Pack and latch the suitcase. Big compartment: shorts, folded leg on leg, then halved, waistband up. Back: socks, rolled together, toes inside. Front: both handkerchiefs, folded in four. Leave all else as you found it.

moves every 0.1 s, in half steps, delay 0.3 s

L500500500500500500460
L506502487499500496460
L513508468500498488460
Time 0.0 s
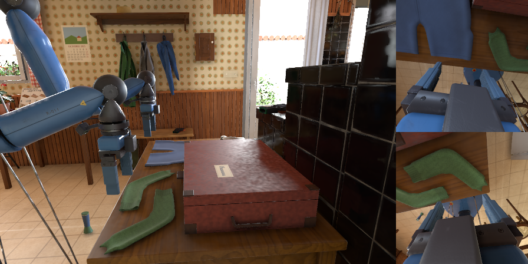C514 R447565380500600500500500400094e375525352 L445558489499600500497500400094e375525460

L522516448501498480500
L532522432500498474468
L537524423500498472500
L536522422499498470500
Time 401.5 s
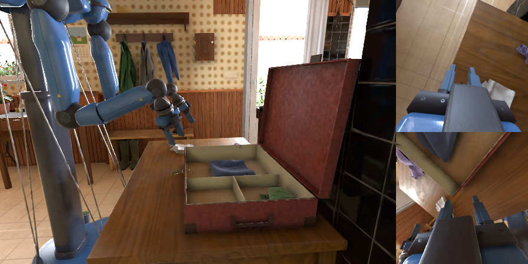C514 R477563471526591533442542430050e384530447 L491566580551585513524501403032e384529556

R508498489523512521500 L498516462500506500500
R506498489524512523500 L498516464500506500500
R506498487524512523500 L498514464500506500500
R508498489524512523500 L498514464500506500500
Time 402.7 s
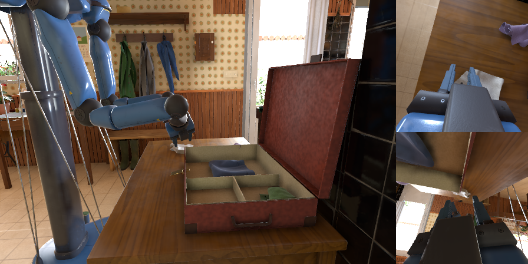C514 R482562464500567574408529474050e404527441 L490576556553584507510501401032e379530554

R510496488521512521500 L498514464500506500500
R510496486521514521500 L498514464500506500500
R510496486523512521500 L499514466500506500500
R509496491519510517500 L498510472500506500500
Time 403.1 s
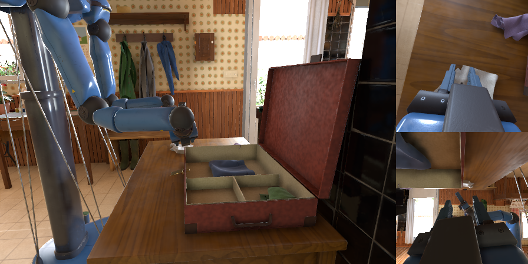C514 R484561461497553585402516487050e410525437 L490579548554584504506501400032e378530554

R505496493512506512500 L499506480
hold
L500500498
R500500500500502500500
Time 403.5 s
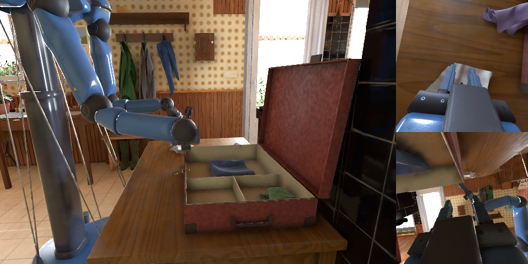C514 R486560459498539592400502497050e414522434 L490582541554584502502501400032e379530554

R500500500
R500500500500500500500 L500500500
L500506500
L502514502
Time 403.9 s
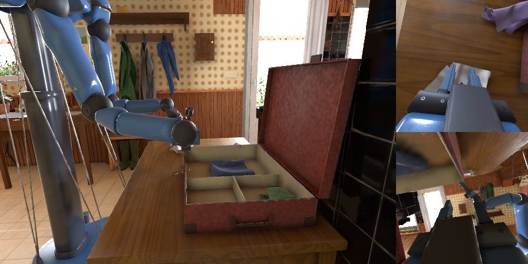C514 R486560459499538593400501498050e415522433 L490582540554584502501501400032e379530554

L504522501
L504528501
L504530501
L504528501
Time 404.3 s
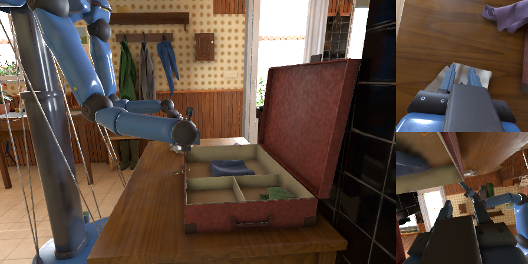C514 R486560459498538593400501498050e415522433 L490584541554584502501501400032e380530554

L504520501
L502514502
hold
L500502500
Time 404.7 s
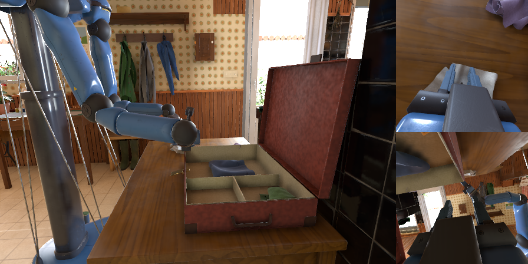C514 R486560459498538593400501498050e415522433 L491591541554584502502501400032e381530553

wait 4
L498500500
L498502500
L500502500
hold
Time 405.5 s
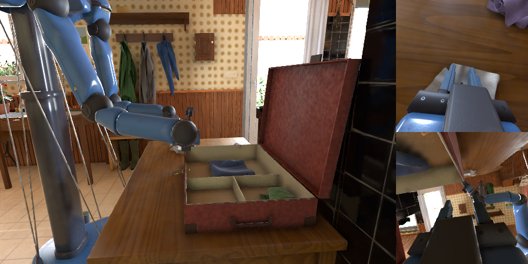C514 R486560459498538593400501498050e415522433 L492592541554584502501501400032e382530553

L500500500
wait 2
L500500500
hold
L500502500
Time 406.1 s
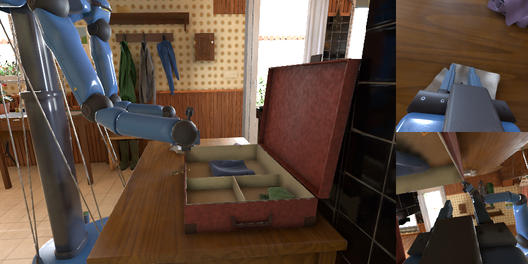C514 R486560459498538593400501498050e415522433 L491593541554584502501501400032e382530553

hold
hold
L500502500
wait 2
L500502500500500500490
L500502500500500500490
L500500500500500500490
hold
L500502500
L500502500500500500490
L500500500500500500490
